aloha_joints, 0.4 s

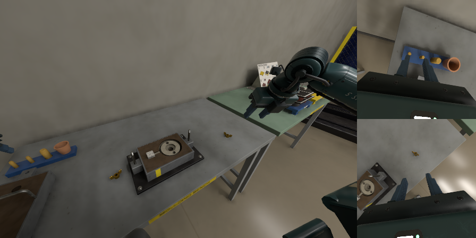R joints 86 87 -60 121 -96 95 49, 403 -413 242, 42 -12 -90, -29 -96 -1, 48. L joints 54 53 -24 67 -128 82 11, 600 532 122, 49 9 -87, 27 -96 6, 34. Torso joints 378. Base. Camera 114 -26 476, 80 -24 -55, -28 -96 0
[0.944, 0.917, -0.416, 1.162, -2.241, 1.430, 0.191, 0.31, 1.499, 1.521, -1.043, 2.117, -1.681, 1.665, 0.850, 0.44, 0.378, 0.000, 0.000, 0.000]

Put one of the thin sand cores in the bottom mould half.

[1.017, 0.841, -0.492, 0.960, -2.351, 1.365, 0.197, 0.31, 1.499, 1.524, -1.043, 2.118, -1.683, 1.665, 0.848, 0.44, 0.378, 0.000, 0.000, 0.000]
